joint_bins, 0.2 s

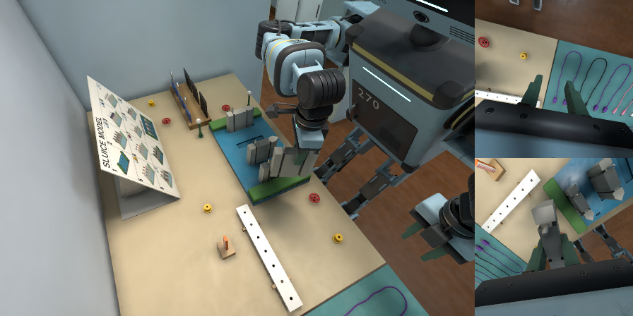R joints 124 3 -81 82 -83 100 -73, 471 56 253, 1 1 -100, -45 -89 -1, 26. L joints 123 78 -79 128 102 -103 51, 365 356 232, 0 0 -100, 1 100 0, 41. Torso joints 416. Base. Camera 794 341 757, -28 -54 -79, -90 44 1

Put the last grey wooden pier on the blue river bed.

125 157 131 159 129 130 114 0 128 128 128 128 128 128 128 94 128 128 128 128
